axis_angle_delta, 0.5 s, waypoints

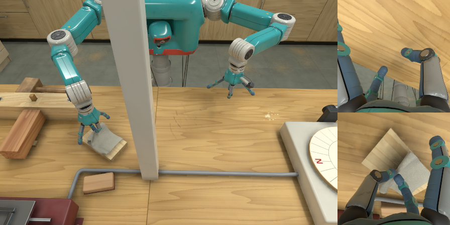R 596 -241 921, -1 -1 -100, 53 85 -1, 0, tips 0 -4 123, 77 0 121, 0 9 122, -79 0 121. L 421 332 979, 0 1 -100, 97 -22 0, 38, tips 0 26 123, 96 0 109, 0 -26 123, -95 0 110. Camera 1118 84 1642, -65 -2 -76, -3 100 0

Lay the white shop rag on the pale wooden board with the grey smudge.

right position: 2.8 4.2 7.7; rotation: 0.74 -0.67 0.00 6.5; thumb: 0.0 1.3 -0.9; index: -0.2 0.0 0.1; middle: 0.0 -1.8 -1.1; ring: 0.3 0.0 0.1
left position: 0.0 0.0 0.0; rotation: -0.24 -0.97 0.02 0.3; gripper: 3.9; thumb: 0.0 -0.1 0.0; index: -0.1 0.0 0.0; middle: 0.0 0.0 0.0; ring: -0.2 0.0 -0.2
